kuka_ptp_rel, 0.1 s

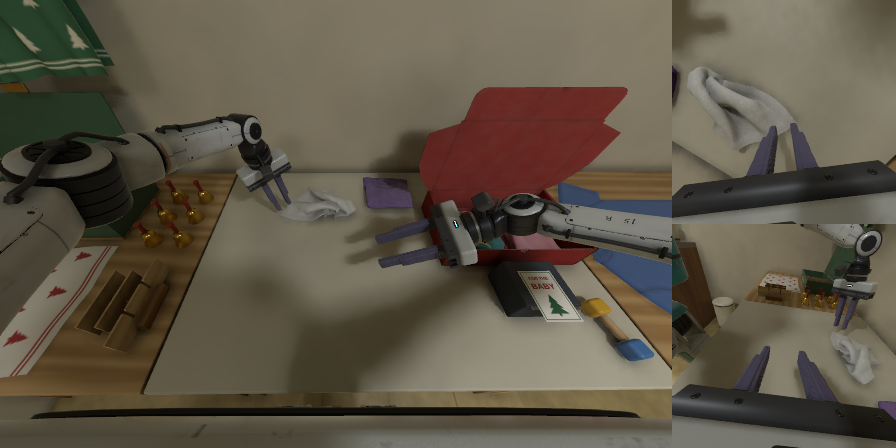R joints 81 62 -107 103 -26 41 -96, 422 -106 133, 1 88 -47, 100 -1 0, 51. L joints 85 15 -106 40 105 -67 -120, 654 169 52, 11 -14 -99, -60 78 -17, 25. Torso joints 346. Base. Head 0 50. Camera 147 0 551, 64 0 -77, 0 -100 0

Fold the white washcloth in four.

L: PTP_REL {A1 -0.75, A2 -0.39, A3 0.15, A4 -0.85, A5 -0.17, A6 0.38, A7 -0.43}
